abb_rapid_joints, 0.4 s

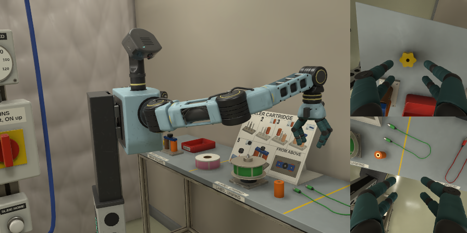R joints 103 54 -89 63 -88 103 -111, 548 -421 259, 0 0 -100, 50 -86 0, 48, tips 19 -32 131, 19 32 131, -19 33 131, -19 -32 131. L joints 103 92 -114 57 -85 81 -8, 325 705 92, 0 0 -100, 89 45 0, 59, tips 19 38 131, 19 -38 131, -19 -38 131, -19 38 131. Torso joints 757. Base. Camera -214 -1376 583, 28 94 -18, 95 -30 -5
T_ROB_R: MoveAbsJ [102.8,54.0,-88.7,62.8,-88.4,103.4,-111.0], vmax, fine, tool0;
T_ROB_R: g_MoveTo 48.1;
T_ROB_R: Set_thumb [18.9,-32.3,130.8];
T_ROB_R: Set_index [18.6,32.0,130.8];
T_ROB_R: Set_middle [-18.6,32.6,131.0];
T_ROB_R: Set_ring [-18.6,-32.3,131.2];
T_ROB_L: MoveAbsJ [103.4,91.6,-113.9,57.5,-84.7,80.8,-7.8], vmax, fine, tool0;
T_ROB_L: g_MoveTo 59.5;
T_ROB_L: Set_thumb [18.8,37.7,131.1];
T_ROB_L: Set_index [18.6,-37.9,131.3];
T_ROB_L: Set_middle [-18.6,-37.8,131.1];
T_ROB_L: Set_ring [-18.6,37.6,131.3];
Set_torso [757.4];
Set_base [0.0,0.0,0.0];

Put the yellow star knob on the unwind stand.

T_ROB_R: g_MoveTo 48.6;
T_ROB_R: Set_thumb [19.0,-32.5,130.8];
T_ROB_R: Set_index [18.6,32.4,130.6];
T_ROB_R: Set_middle [-18.6,32.7,131.2];
T_ROB_R: Set_ring [-18.6,-33.0,131.0];
T_ROB_L: MoveAbsJ [94.5,87.7,-120.0,53.8,-74.1,69.6,-10.2], vmax, fine, tool0;
T_ROB_L: g_MoveTo 59.7;
T_ROB_L: Set_thumb [18.8,37.3,131.2];
T_ROB_L: Set_index [18.6,-38.2,131.3];
T_ROB_L: Set_middle [-18.6,-37.4,131.3];
T_ROB_L: Set_ring [-18.6,37.9,131.3];
